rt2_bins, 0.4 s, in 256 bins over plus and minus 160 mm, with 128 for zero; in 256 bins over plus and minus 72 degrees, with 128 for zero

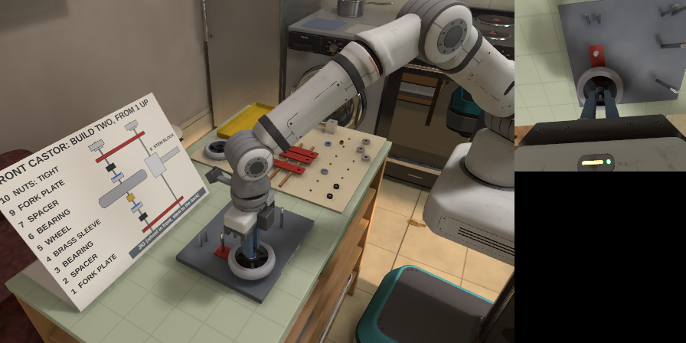R 413 560 878, 0 0 -100, 9 -100 0, 14. Camera 87 975 1453, 48 -65 -59, -81 -59 -1

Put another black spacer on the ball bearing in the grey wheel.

0 128 128 120 128 128 128 239
